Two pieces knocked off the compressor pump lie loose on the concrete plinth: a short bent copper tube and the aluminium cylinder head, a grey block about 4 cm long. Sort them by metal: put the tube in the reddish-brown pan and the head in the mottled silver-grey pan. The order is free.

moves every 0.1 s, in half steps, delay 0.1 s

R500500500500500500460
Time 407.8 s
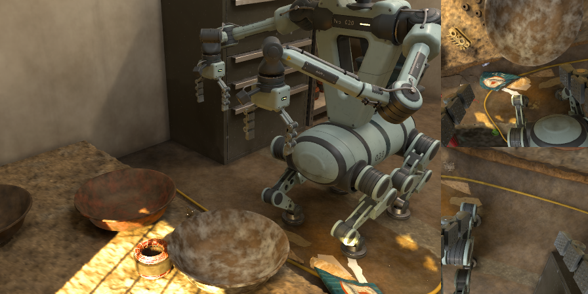C525 R491633612500600500431500573116e505588694 L529619497500600500432500573116e607592499

R499508495500500500460
R496520486499500502460
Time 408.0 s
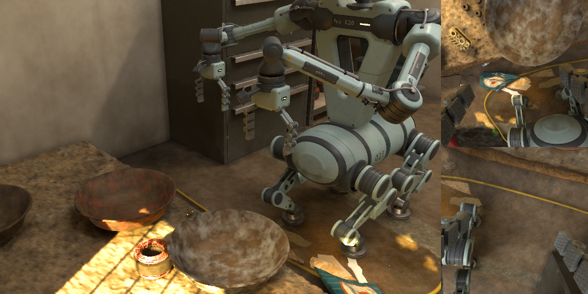C525 R491633612500600500432500573116e505588694 L529619497500600500432500573116e607592499

R492534477496500502500
R488548465495500504460
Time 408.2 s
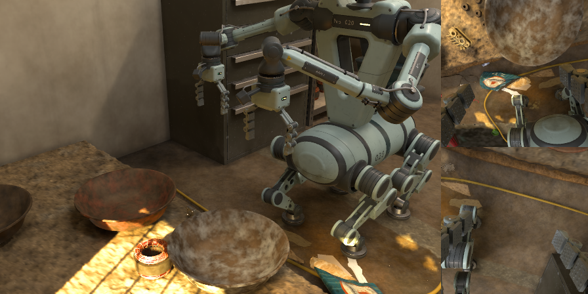C525 R490636610499600499431500573106e505590693 L529619497500600500432500573116e607592499

R486560460494500506466
R484566459494500506500
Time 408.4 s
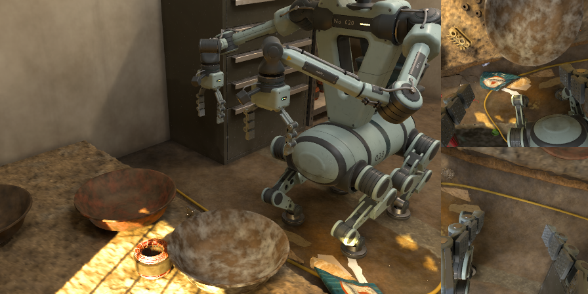C525 R489642605498600498432500573078e505593691 L529619497500600500432500573116e607592499

R483570458493500508500
R482572455493500508500
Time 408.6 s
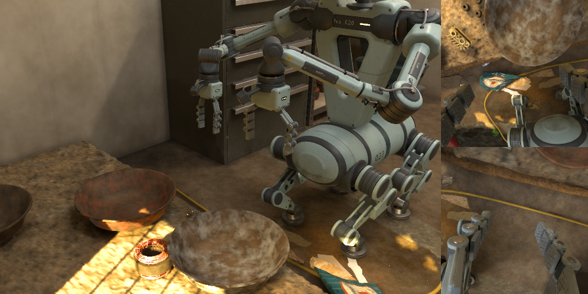C525 R487649601496600496431500573066e505598687 L529619497500600500432500573116e607592499

R482570455493500508500
R482570455493500508500
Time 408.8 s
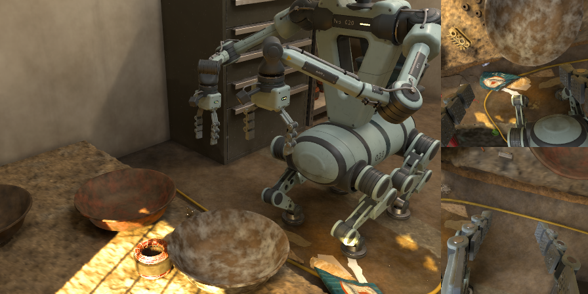C525 R485658596493600493432500573066e506603684 L529619497500600500432500573116e607592499

R484570456493500508500
R484568456493500508500
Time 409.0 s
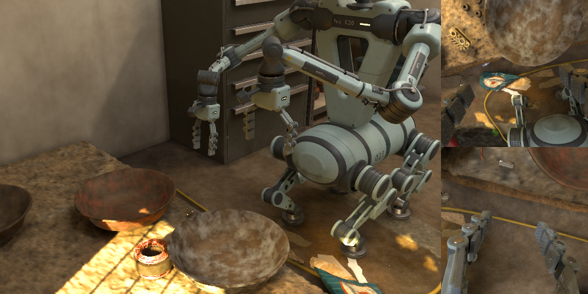C525 R483665591491599491432500573066e507607680 L529619497500600500432500573116e607592499

R482568455493500508500
R482570455493500508500
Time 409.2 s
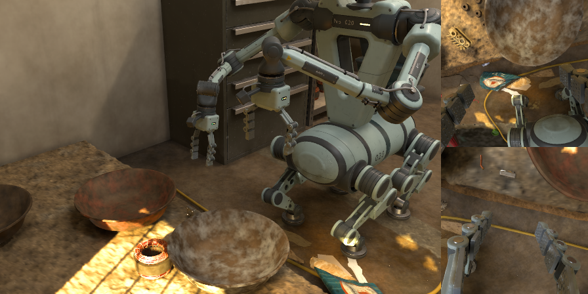C525 R481673586488599489431500573066e508611676 L529619497500600500432500573116e607592499

R482570455493500508500
R484568456493500508500
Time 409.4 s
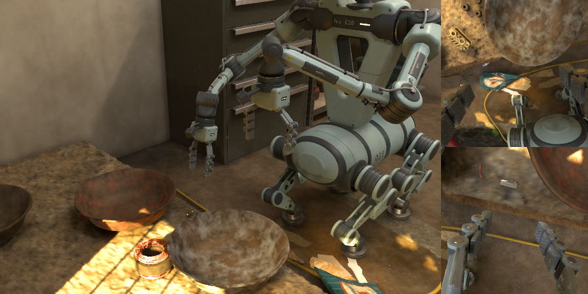C525 R479681581486598487431500573066e510615672 L529619497500600500432500573116e607592499

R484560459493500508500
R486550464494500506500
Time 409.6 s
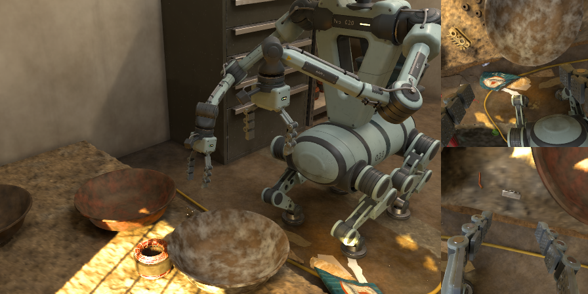C525 R477689576484598485431500573066e512619667 L529619497500600500432500573116e607592499

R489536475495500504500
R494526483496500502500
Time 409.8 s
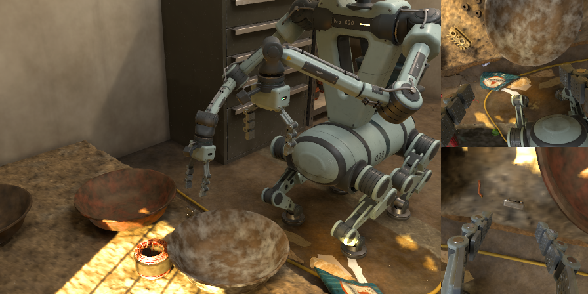C525 R476694572482597484431500573066e513621663 L529619497500600500432500573116e607592499

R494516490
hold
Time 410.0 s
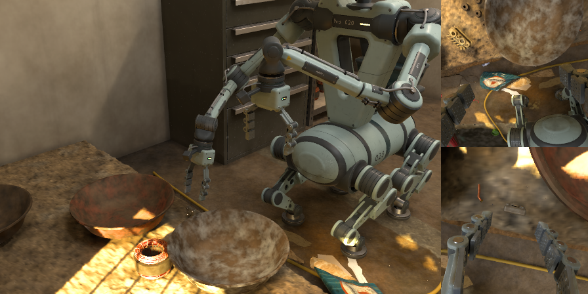C525 R475696571482597483431500573066e514623661 L529619497500600500432500573116e607592499

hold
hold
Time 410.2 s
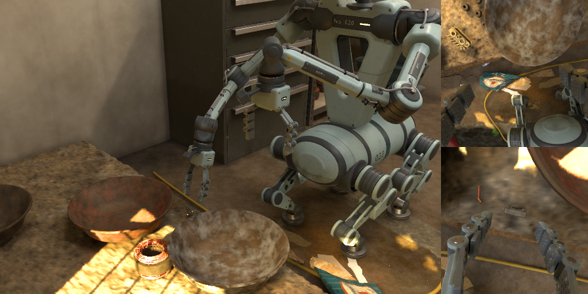C525 R475697570482597483431500573066e514623660 L529619497500600500432500573116e607592499

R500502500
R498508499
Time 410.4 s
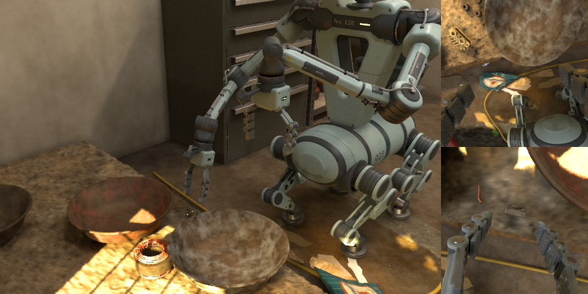C525 R475697570481597482431500573066e514623661 L529619497500600500432500573116e607592499

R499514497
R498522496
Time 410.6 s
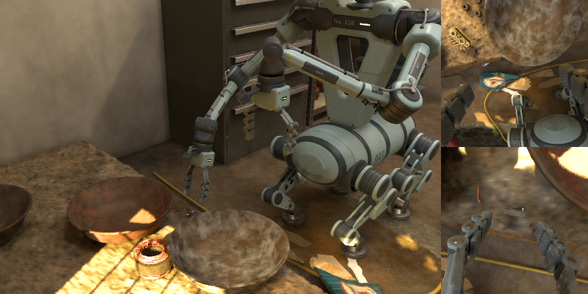C525 R475698570481597483431500573066e514623660 L529619497500600500432500573116e607592499

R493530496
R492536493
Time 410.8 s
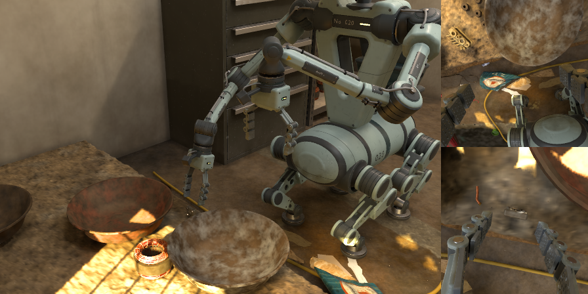C525 R474701570482597483431500573066e515624659 L529619497500600500432500573116e607592499

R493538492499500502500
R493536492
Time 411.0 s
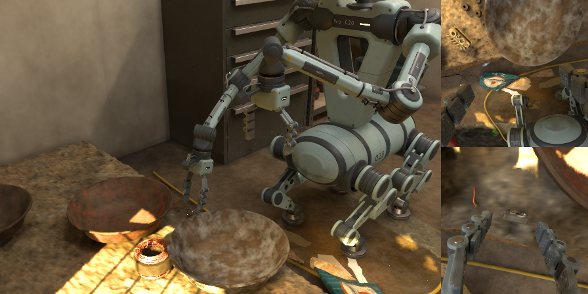C525 R473705569482597483431500573066e515625657 L529619497500600500432500573116e607592499

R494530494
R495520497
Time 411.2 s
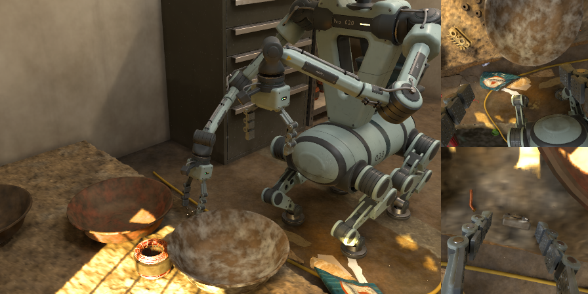C525 R473709568481597482431500573066e516626655 L529619497500600500432500573116e607592499

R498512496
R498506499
